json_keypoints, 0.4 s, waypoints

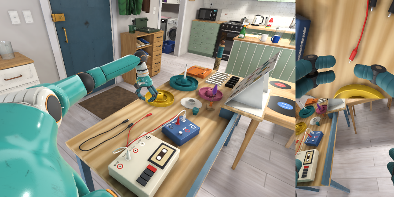R 432 -138 433, 51 62 -59, 64 -74 -22, 126, tips 0 -75 146, 12 74 147, -12 74 147. L 392 633 121, 16 -16 -98, -67 71 -22, 24, tips 0 21 129, 12 -20 131, -12 -20 130. Base. Camera 180 -108 607, 24 82 -52, 97 -25 4
{"right": {"points": [370.2, -212.4, 504.0, 385.2, -84.1, 448.8, 478.7, -191.8, 417.3], "thumb": [0.0, -74.9, 145.6], "index": [11.5, 73.6, 146.7], "middle": [-11.5, 73.6, 146.7]}, "left": {"points": [372.9, 652.2, 237.7, 377.0, 648.9, 115.8, 406.3, 617.9, 125.5], "thumb": [0.0, 20.9, 129.5], "index": [11.5, -19.9, 130.6], "middle": [-11.5, -20.1, 130.3]}, "base": [0.0, 0.0, 0.000]}

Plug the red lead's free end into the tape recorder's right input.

{"right": {"points": [370.2, -212.4, 504.0, 385.1, -84.1, 448.7, 478.7, -191.8, 417.2]}, "left": {"points": [386.1, 649.8, 207.7, 391.4, 672.5, 88.0, 411.1, 633.0, 89.5], "thumb": [0.0, 21.1, 129.3], "index": [11.5, -19.8, 130.7], "middle": [-11.5, -20.0, 130.3]}, "base": [-0.1, -0.1, 0.000]}
